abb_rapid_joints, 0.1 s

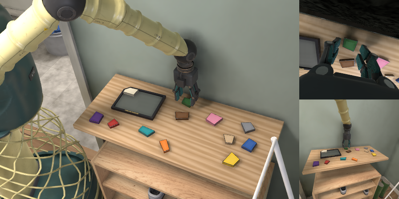R joints 129 -3 21 88 -20 -44 -33, 808 -8 45, 0 0 -100, 89 -45 0, 57. Torso joints 630. Base. Camera 840 -1040 1076, -12 70 -71, 99 8 -10
MoveAbsJ [129.2,-3.4,20.6,88.3,-20.2,-44.1,-32.9], vmax, fine, tool0;
g_MoveTo 56.8;
Set_torso [629.7];
Set_base [0.0,0.0,0.0];

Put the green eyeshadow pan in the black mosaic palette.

MoveAbsJ [128.9,-3.6,20.3,88.5,-19.9,-43.6,-32.1], vmax, fine, tool0;
Set_base [0.2,0.0,0.0];
